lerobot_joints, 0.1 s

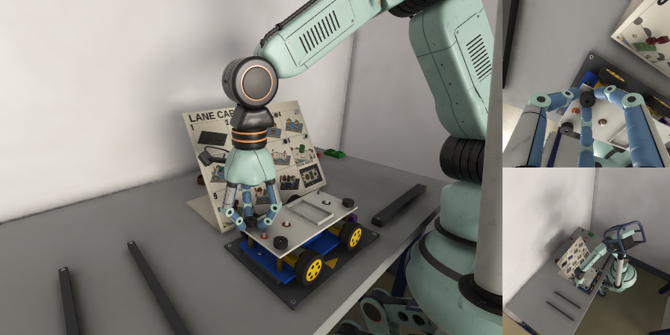R joints -63 20 100 -12 56 160, 219 428 92, 0 -1 -100, -2 -100 1, 27, tips 0 -20 146, 20 11 146, -19 11 147. Torso joints 165. Base. Camera -94 687 360, 71 -60 -37, -64 -77 0
{"j1.pos": -62.6, "j2.pos": 20.2, "j3.pos": 99.6, "j4.pos": -12.2, "j5.pos": 55.9, "j6.pos": 160.0, "grip.pos": 19, "thumb_x.pos": 0.0, "thumb_y.pos": -20.1, "thumb_z.pos": 146.4, "index_x.pos": 19.6, "index_y.pos": 11.5, "index_z.pos": 146.2, "middle_x.pos": -18.6, "middle_y.pos": 11.3, "middle_z.pos": 146.6, "t1.pos": 164.8, "forward.pos": 0.0, "left.pos": 0.0, "turn_left.pos": 0.0}

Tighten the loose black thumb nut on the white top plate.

{"j1.pos": -62.8, "j2.pos": 20.0, "j3.pos": 99.9, "j4.pos": -12.4, "j5.pos": 55.7, "j6.pos": 133.2, "grip.pos": 21, "thumb_x.pos": 0.0, "thumb_y.pos": -21.6, "thumb_z.pos": 146.4, "index_x.pos": 20.3, "index_y.pos": 11.7, "index_z.pos": 146.2, "middle_x.pos": -20.4, "middle_y.pos": 12.5, "middle_z.pos": 146.7, "t1.pos": 164.8, "forward.pos": 0.0, "left.pos": 0.2, "turn_left.pos": 0.0}
